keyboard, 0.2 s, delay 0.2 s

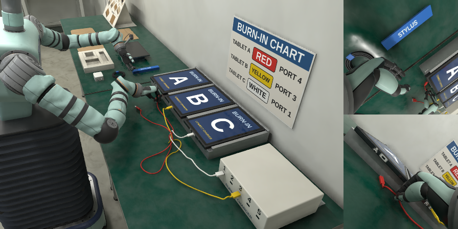R -66 702 1112, 39 91 16, 84 -42 35, 0, tips 12 36 105, 15 43 105, 4 42 106. L -202 636 1364, 57 7 -82, 2 -100 -6, 21, tips 13 -23 104, 18 -56 105, 4 -57 105. Base. Camera 720, 0 58 82, 100 0 0

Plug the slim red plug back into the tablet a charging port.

R> a1 r1 s1
